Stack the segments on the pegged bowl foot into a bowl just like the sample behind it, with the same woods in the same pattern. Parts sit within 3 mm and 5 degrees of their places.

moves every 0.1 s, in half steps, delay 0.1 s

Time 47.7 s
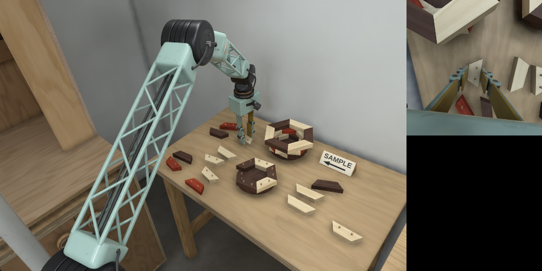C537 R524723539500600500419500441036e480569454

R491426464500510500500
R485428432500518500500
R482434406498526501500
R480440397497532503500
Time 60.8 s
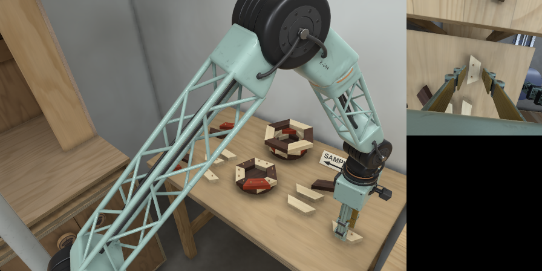C537 R590721400500600499429499430053e527540374

R498516501
R500512500
hold
hold
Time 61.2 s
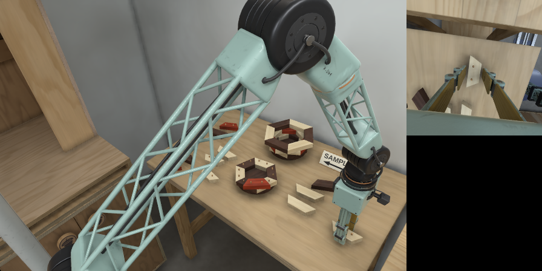C537 R590724400500600499429500430053e528542375

R499498498500500500475
hold
R500500500
hold
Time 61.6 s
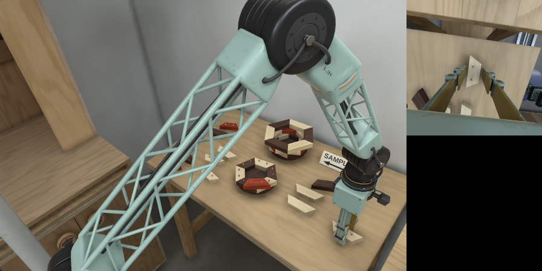C537 R590723400500600499429500430040e528542375

hold
hold
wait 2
R500474500
R495448504500498500500
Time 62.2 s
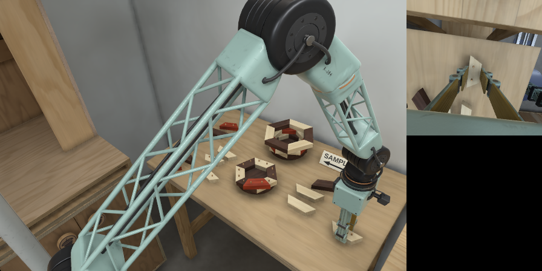C537 R590722400500600499429500430036e527541374

R469432523500480500500
R443440544500458500500
R429450556498442501500
R428456554500432503500
